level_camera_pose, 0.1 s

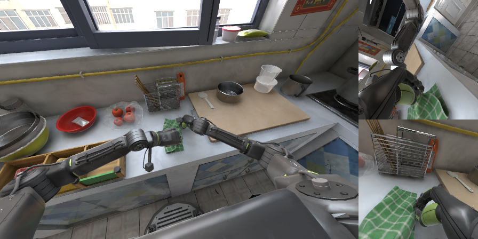R 11 584 463, -43 90 12, 8 -9 99, 0, tips 18 47 120, 23 57 124, 6 56 123, -10 40 59, -21 40 54. L -18 526 314, 16 90 40, -96 24 -17, 0, tips 15 -47 122, 24 -54 126, 4 -53 124, -11 -43 56, -22 -42 51. Base. Head -15 48. Camera 600, 0 74 67, 100 0 0
R503646366457590512508491599000t500500500i500500500m500500500r500500500l500500500 L496631328516590540404524483000t500500500i500500500m500500500r500500500l500500500 B500500500 E500500

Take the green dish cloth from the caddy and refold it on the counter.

R503646365457590512508491599000t500512495i499492497m500491497r500501498l500501498 L496632329t504474486i496517492m501515492l501500501 E499500
